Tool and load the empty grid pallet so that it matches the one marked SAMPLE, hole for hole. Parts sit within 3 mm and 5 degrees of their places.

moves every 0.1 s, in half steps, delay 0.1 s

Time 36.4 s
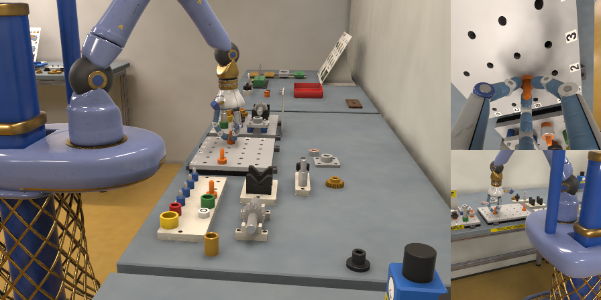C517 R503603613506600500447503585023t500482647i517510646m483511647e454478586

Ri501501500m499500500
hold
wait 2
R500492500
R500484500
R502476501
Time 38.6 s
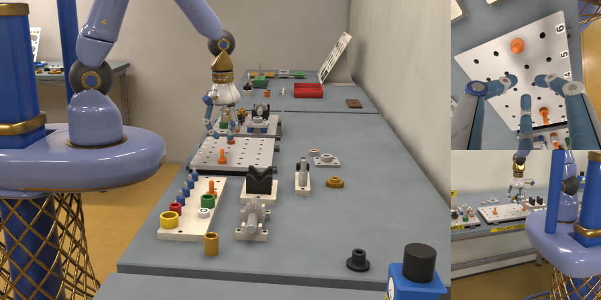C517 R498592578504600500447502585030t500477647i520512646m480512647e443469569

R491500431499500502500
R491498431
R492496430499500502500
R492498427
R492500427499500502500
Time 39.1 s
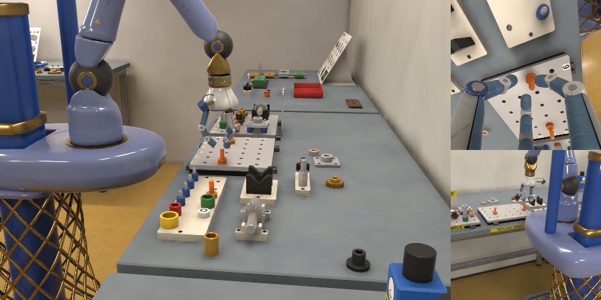C517 R496592558503600500447501585030t500477647i520512646m480512647e441468563

R493502428
R492504430499500502500
R489504433
R491500434e506502489
R491496434
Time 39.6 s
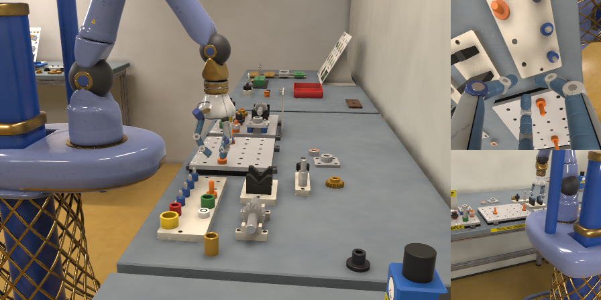C517 R493593539502600501447501585030t500477647i520512646m480512647e442469557

R490498439499500502500
R488504442
R489504446
R493502448
R496498453
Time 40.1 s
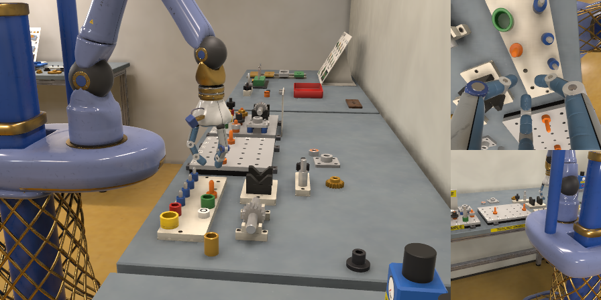C517 R491593523502600500447501585030t500477647i520512646m480512647e444470552

R497498459499500502500
R497500465
R498504470
R499512482
R501516493
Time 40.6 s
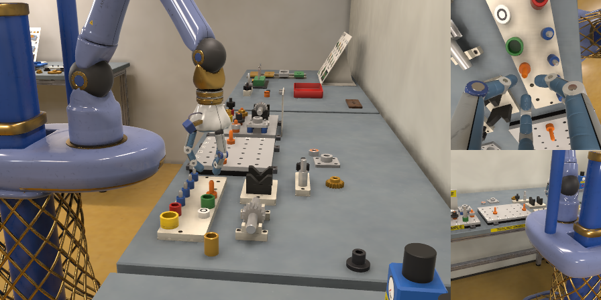C517 R490593513501600500447500585030t500477647i520512646m480512647e446471548

R501512498
hold
hold
hold
R500502500
R500506500
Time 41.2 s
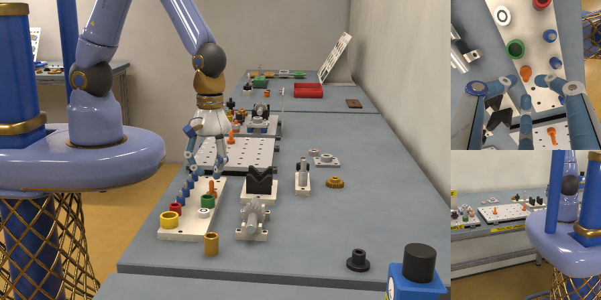C517 R490596513501600500447501585030t500477647i520512646m480512647e448472547

R499510502
R499512502
R498512499
R498510499
R500510500
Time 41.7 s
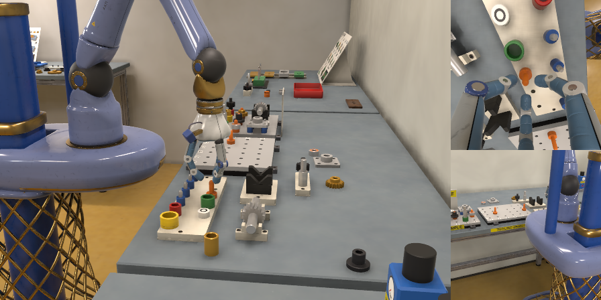C517 R490599513501600500447500585030t500477647i520512646m480512647e449473546

R500512500
R500512500
R499510502
R499510502
R500512500
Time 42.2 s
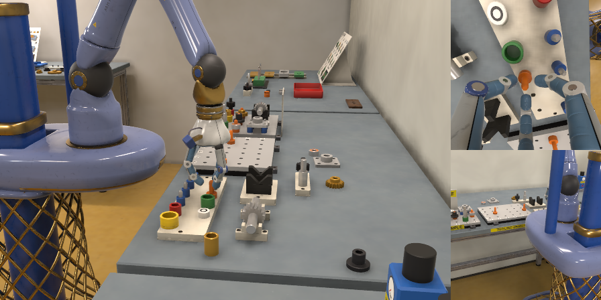C517 R490602513501600500447501585030t500477647i520512646m480512647e451474545

R501512498
R500510500e503504490
R500510500e502504488
R500512500e503504490
R500512500e502504491
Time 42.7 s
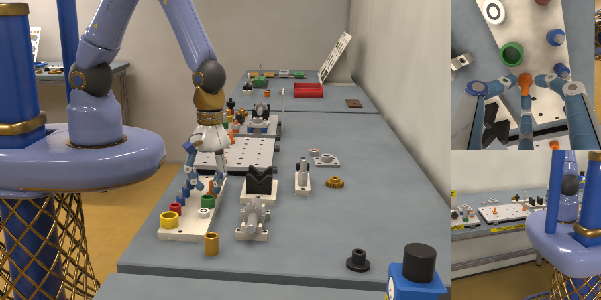C517 R490605513501600500447501585030t500477647i520512646m480512647e453476543

Re501502496
hold
R500500500
hold
Rt500504500i498498501m503498500
Rt500506500i497498501m505497500
Ri496497500
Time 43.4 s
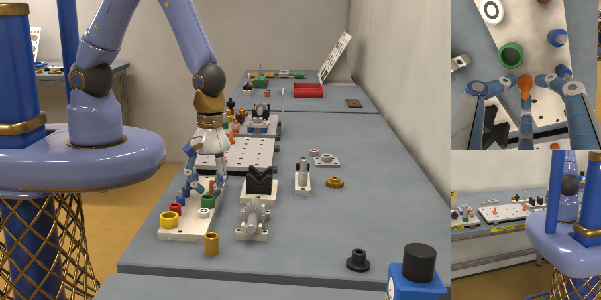C517 R490606513501600500447501585029t500478647i520512646m480512647e453477542

Rt500506500i495497500m505497500
Rt500505500i495497500m505497500
Rt500505500i495497500m505497500
Rt500506500i495497500m505497500
Rt500501499i495497499m501499499
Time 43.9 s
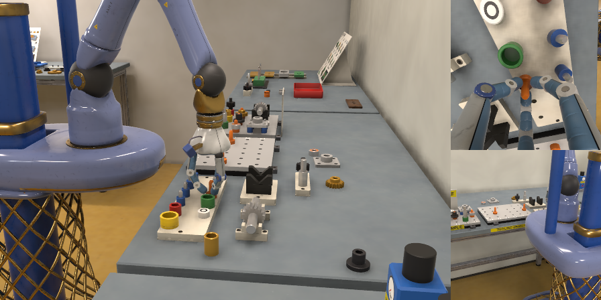C517 R490606513501600500447501585013t500486647i513508647m487508647e453476542

Ri495497500
Rt500506497i494496497m508495496
Rt500513495i487492492m516491492
Rt500514494i485491490m518490490
Rt500514493i484491489m519489489
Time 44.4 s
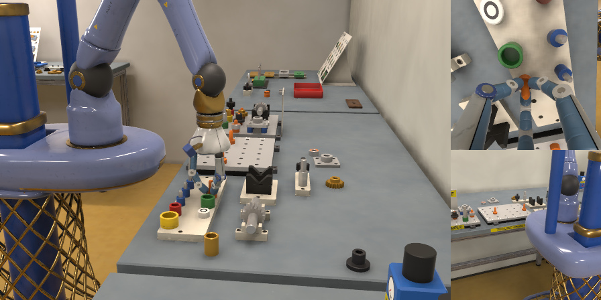C517 R490606513501600500447501585011t500488647i511506648m487507648e453476542

R500500500t500516492i481489487m521488487
R500494500t500516491m522487486
R502490501i481489486e488494498
R500488503t500516491i480488486m522487485e487494497
R499488502e490494500
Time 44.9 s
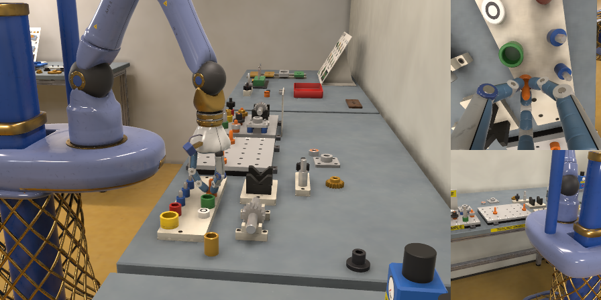C517 R490605513501600500447501585010t500488647i511507648m487508648e452476542

R498490499t500517490i479487485m523486484e492494501
R500490497e492496501
R501488498e490496503
Re495496503
hold
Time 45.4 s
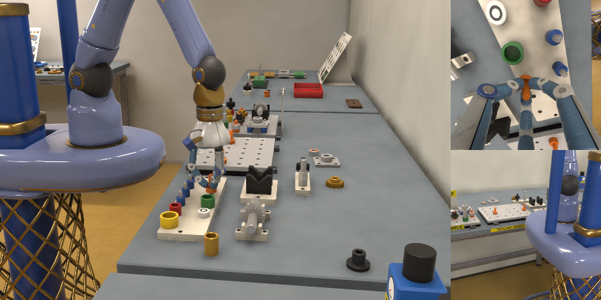C517 R490602513501600500447501585010t500489647i511507648m487508648e449475542

R500500500
hold
R500498500
R500490500
R500482500
R499474502
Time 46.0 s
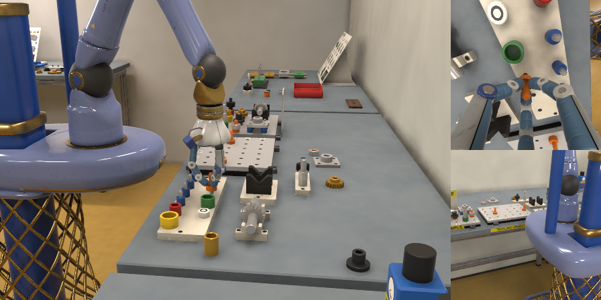C517 R490601513501600500447501585010t500489647i511507648m487508648e449474542

R499470502
R499464502
R499460504
R500464516
R504472531
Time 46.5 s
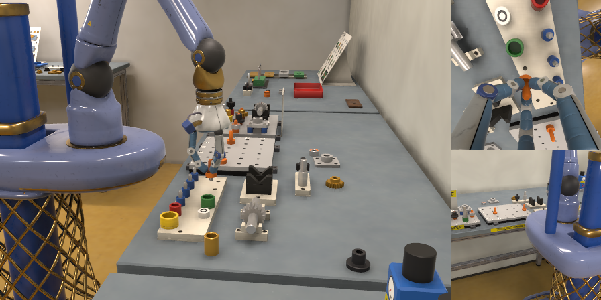C517 R490592514501600500447501585010t500489647i511507648m487508648e443471546

R504484547
R507494556500500500500
R507498559
R507500559
R509500563
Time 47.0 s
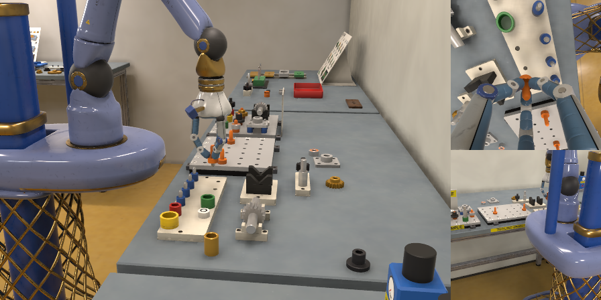C517 R491588526501600499447501585010t500489647i511507648m487508648e439468551

R511500567
R509500569
R508502570
R509500569
R511500570
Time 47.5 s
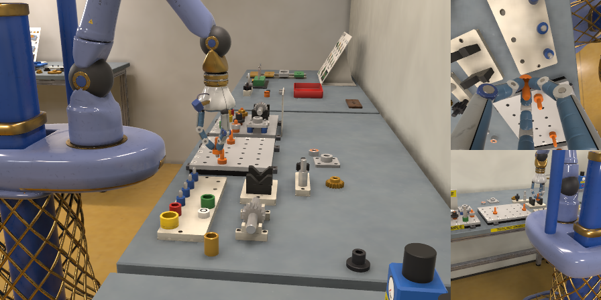C517 R493588544501600499447501585010t500489647i511507648m487508648e438468556

R509500569
R508500567
R508498567
R508498567
R509500563
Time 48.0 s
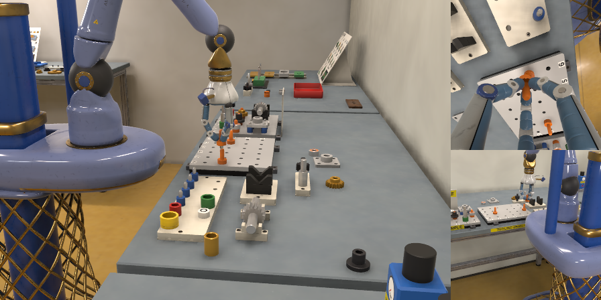C517 R496588563501600499447501585010t500489647i511507648m487508648e439468561

R511500560
R511500560
R510500559
R507500556
R505500552
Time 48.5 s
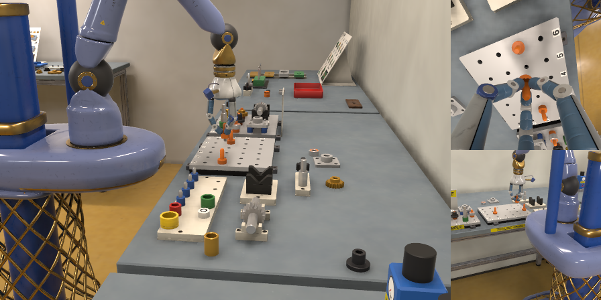C517 R498588580501600499447501585010t500489647i511507648m487508648e442469565

R506510543
R507522533
R505530519
R501530506
R498526499
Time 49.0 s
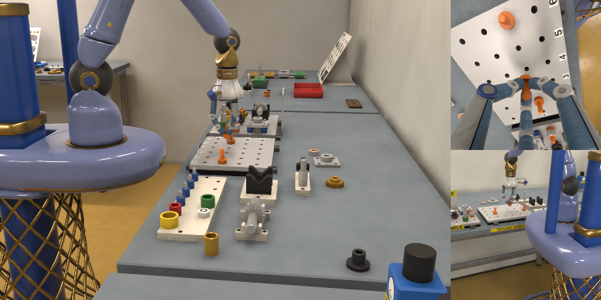C517 R500593590501600499447501585010t500489647i511507648m487508648e448472569

R500522497
R500512497
hold
hold
R500500500
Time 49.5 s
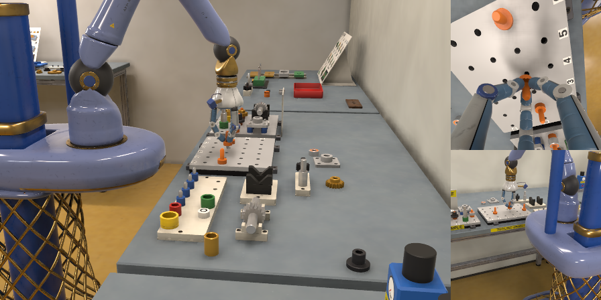C517 R500597590501600500447501585010t500489647i511507648m487508648e451473569

hold
R500502500
R500502500503500500500
R498504499504500501500
R495506496506500502500
R497506498506500502500
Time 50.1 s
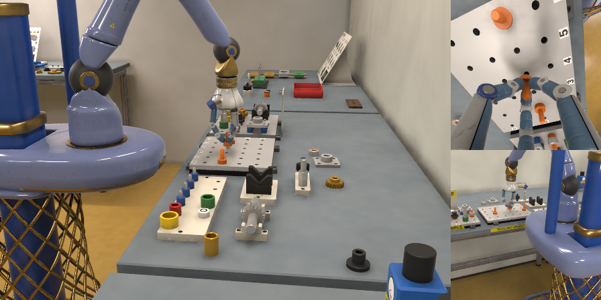C517 R500598590501600501447499585010t500489647i511507648m487508648e451473569

R498504499504500501500
hold
R500502500502500501500
hold
hold
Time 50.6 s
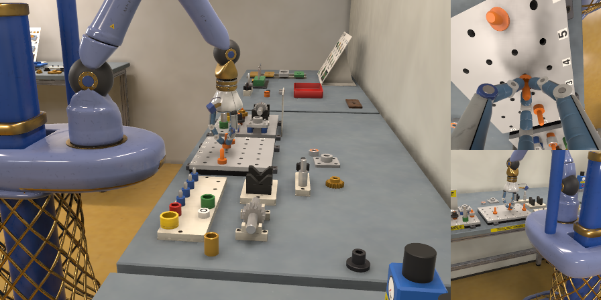C517 R499599590500600505447496585010t500489647i511507648m487508648e452474567

hold
hold
R501502498
R498506499
R498506499
R498506499
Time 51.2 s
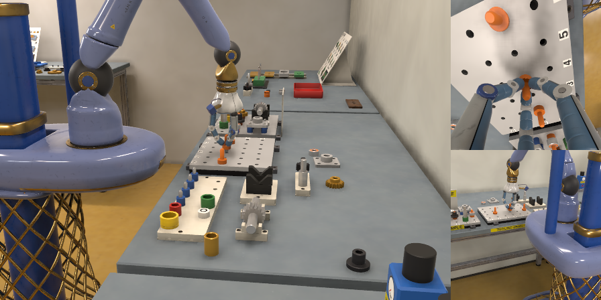C517 R499600590499600505447496585010t500489647i511507648m487508648e453474567

R501508498
R498510499
R498510499
R498508499
R498508499
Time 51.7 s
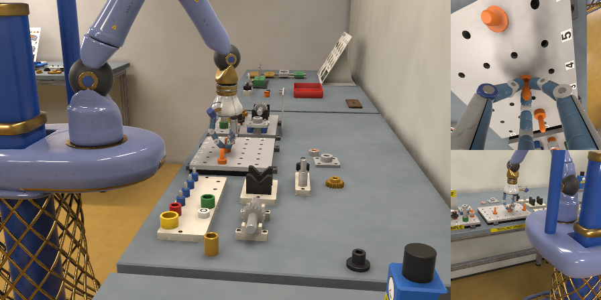C517 R499603590500600505447496585010t500489647i511507648m487508648e455475567

R498506499
R500500500
R498500499
hold
hold
hold
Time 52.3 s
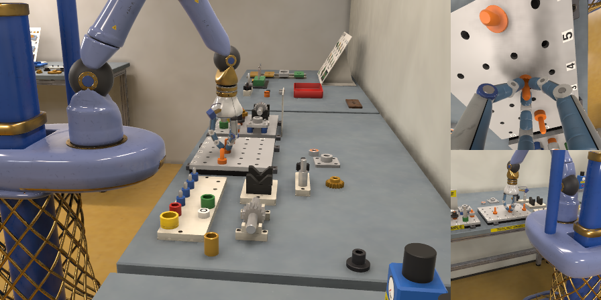C517 R499603590500600505447496585010t500489647i511507648m487508648e455475567

hold
Rm524486484
Rt500514492i482489487m520488486
Rt500503497i493495494m509494493
Rt500492499i505502498m497501497
Rt500489500i509504499m493504499
Rt500488501i510506500m492505500
Rt500493501i507504501
Rt500498500m498501500
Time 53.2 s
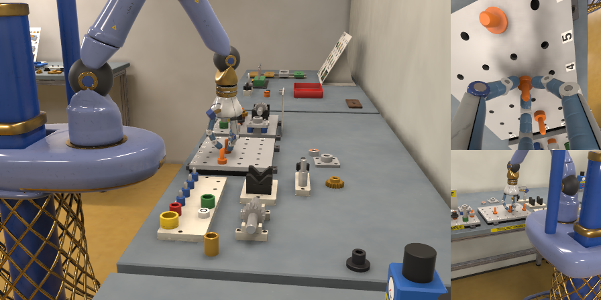C517 R499603589499600505447496585025t500479646i517510646m482510646e455475567

hold
Rt500501500
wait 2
R498490499
R498480499
R498470499
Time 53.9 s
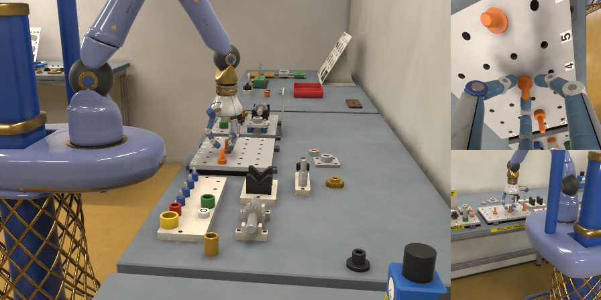C517 R499602589500600505447496585030t500477646i520512646m480512646e454475567

R498466496t500498500i502501500m498501500
R496464489
R492466478
R486478463498500499500
R480490451
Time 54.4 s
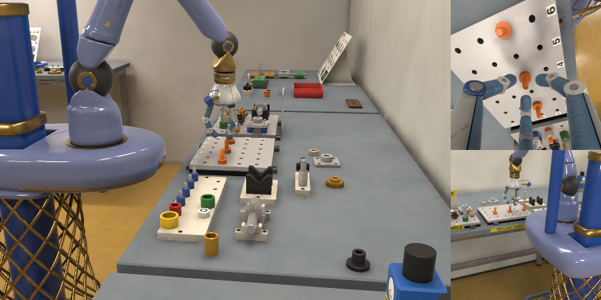C517 R497593586500600505447496585034t500475647i522513646m478512646e447471565

R477496446497500500500
R475498442
R474502439497500500500
R473504438
R473504440497500500500
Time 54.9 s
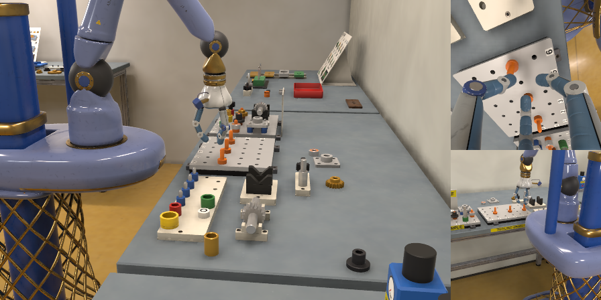C517 R491593570501600503447498585035t500475647i522513646m478513646e439468561

R473502440
R473500440497500500500
R473500440
R476498443496500499500
R477498446
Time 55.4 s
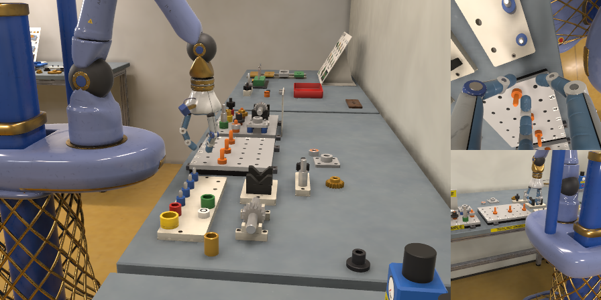C517 R483593554501600502447499585035t500475647i522513646m478513646e434467558

R479496450
R480498454497500500500
R484506462
R488516473
R494522485
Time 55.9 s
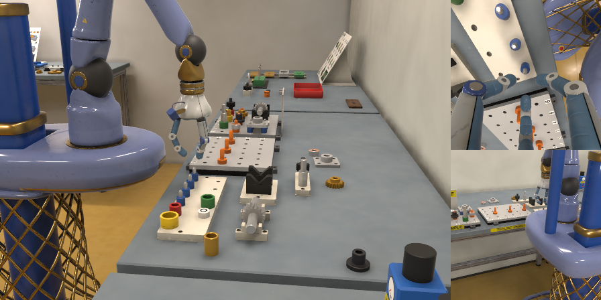C517 R478594541502600500447501585035t500475647i522513646m478513646e431466556

R497520495
R498512499
hold
R500500500
hold
hold
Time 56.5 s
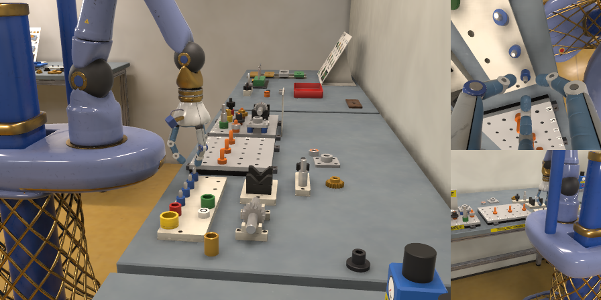C517 R478597540501600500447501585035t500475647i522513646m478513646e434467554

R502506501
R502510501
R502512501
R502512501
R502510501
R500510500
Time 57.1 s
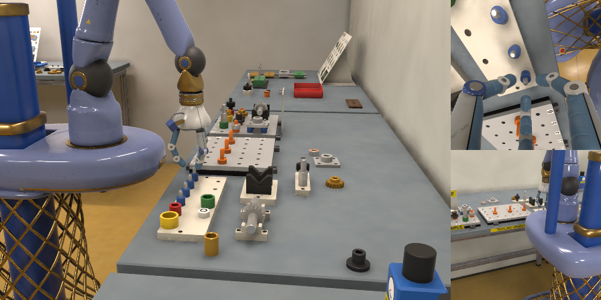C517 R478600540501600500447501585035t500475647i522513646m478513646e437468553

R500510500
R500512500
R502512501
R502512501
R502510501
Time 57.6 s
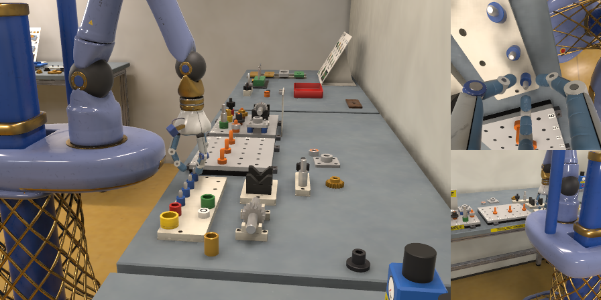C517 R478603541501600500447501585035t500475647i522513646m478513646e440469552

R500510500
R501512498
R501512498
R500512500
R500510500
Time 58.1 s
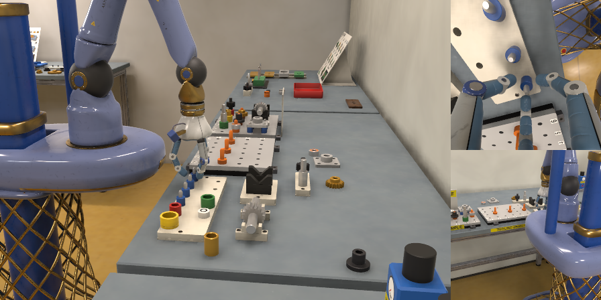C517 R479606541501600500447501585035t500475647i522513646m478513646e444470551

R499510502
R499508502
hold
hold
R500500500
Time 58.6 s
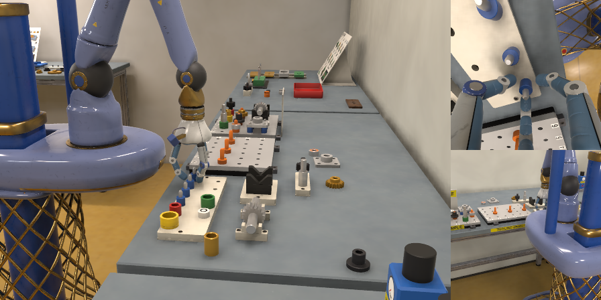C517 R478608541501600500447501585035t500475647i522513646m478513646e446471550

hold
Rt500505500i496498500m504498500
hold
Rt500505500i496498500m504498500
Rt500505500i496498500m504498500
Rt500505500i496498500m504498500
Rt500505500i496498500m504498500
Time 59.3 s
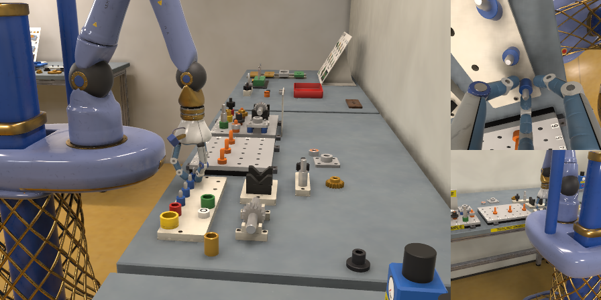C517 R478609541501600500447501585024t500481647i518511646m482510646e446471550

Rt500505500i496497500m504497500
Rt500499500i496497500m504497500
Rt500503498i497498498m503498498
R500500500t500510495i490494494m511494494
Rt500517492i483491489m517491489
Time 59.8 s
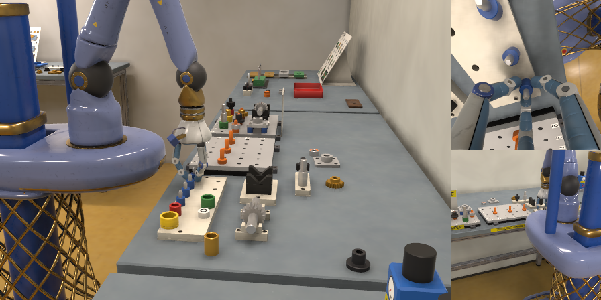C517 R478608541501600500447501585017t500483647i514508647m486508647e446471550

Rt500517491i481489488m519489488
Rt500516492
hold
hold
R500496500
R500492500
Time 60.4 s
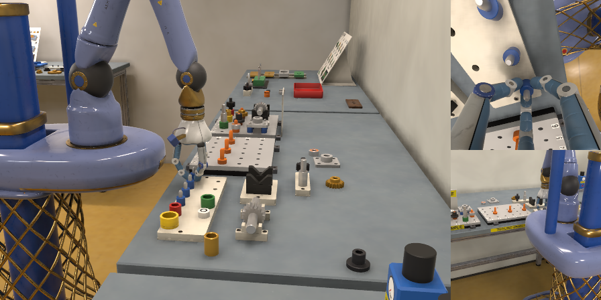C517 R478609541501600500447501585014t500486646i514508646m487508646e446471550

R499488502
R499488502
R499488502
R500486500
R498486499
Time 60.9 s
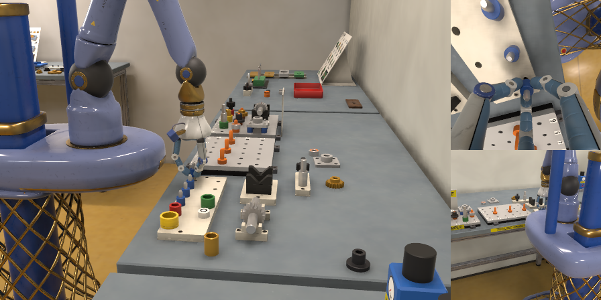C517 R478605541501600500447501585014t500486646i514508646m487508646e443470551

R498488499
hold
R500498500
hold
hold
R500490500
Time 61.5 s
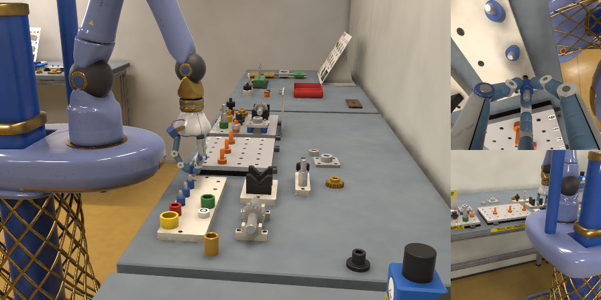C517 R478604541501600500447501585014t500486646i514508646m487508646e441469552

R501480498
R500470500
R500462503
R502458504
R506458505
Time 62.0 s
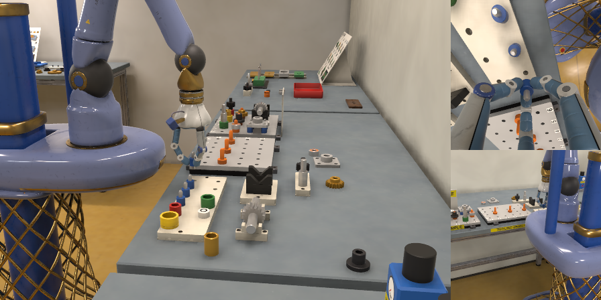C517 R478597541502600500447501585014t500486646i514508646m487508646e434467554

R522470515
R537484527
R547494534
R550500540
R552502541500500500500
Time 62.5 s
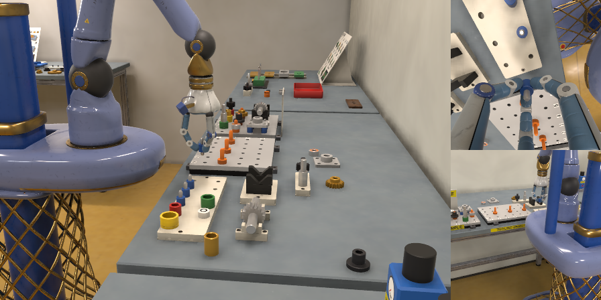C517 R485591546501600499447501585014t500486646i514508646m487508646e433466557

R552500541i481490488m518488488
R552500544
R552502547
R554502545
R553500542
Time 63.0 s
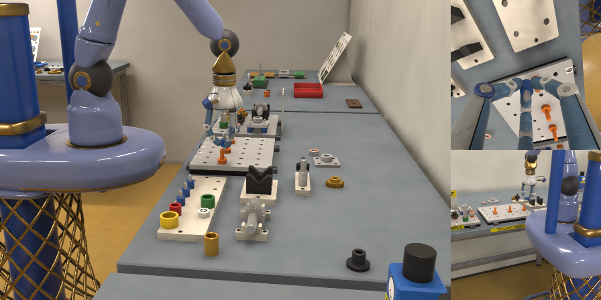C517 R499591558501600499447501585014t500486646i513508646m487508646e444470558

R553498539
R551498538e535516517
R548498536
R547500534
R542508528
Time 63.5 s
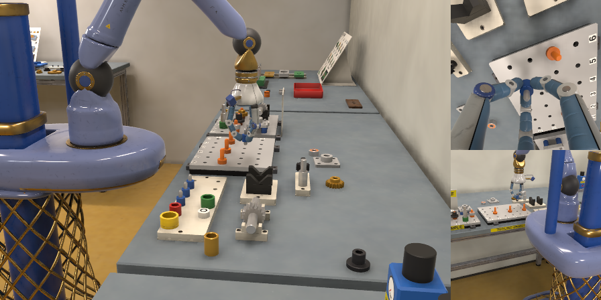C517 R514591569501600499447501585014t500486646i513508646m486508646e454474561

R535516523
R520526513
R508532506
R502530501
R500522500
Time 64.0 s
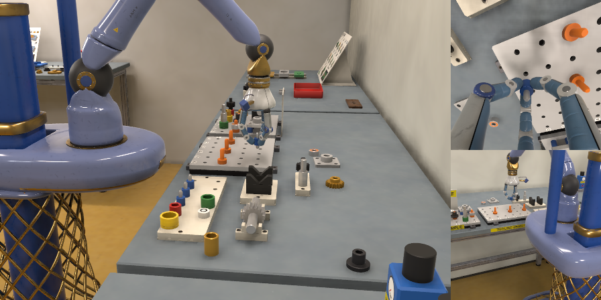C517 R521596574501600499447501585014t500486646i513508646m486508646e462479563

R500512500t500514493m519489488
hold
hold
hold
R500502500
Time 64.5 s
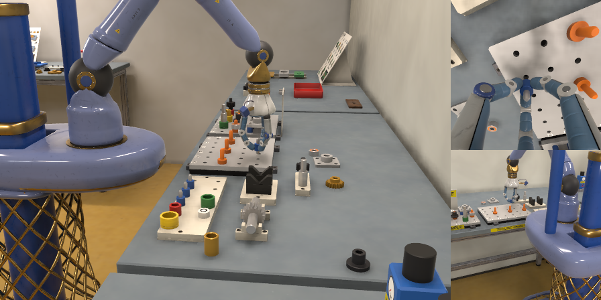C517 R521599574501600499447501585014t500486646i513508646m486508646e464481563

R500506500
R500506500501500498500
R500506500
R500506500
hold
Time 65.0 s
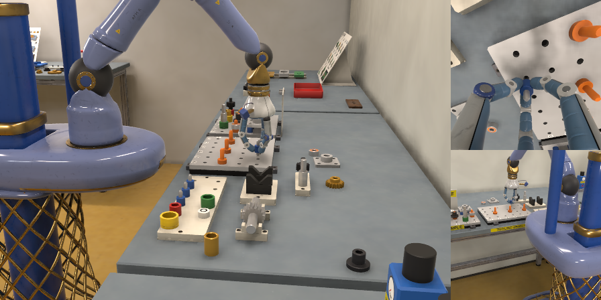C517 R521601574502600500447501585014t500486646i513508646m486508646e464481563

R500502500
hold
Rm520490488
hold
hold
R501502498
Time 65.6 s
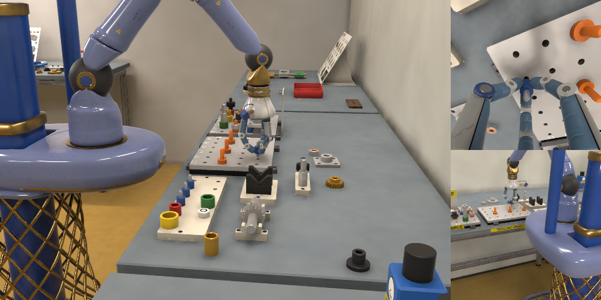C517 R521601574502600500447501585014t500486646i513508646m487508646e465481563

hold
R502506501
R502508501
R500510500
R498508499
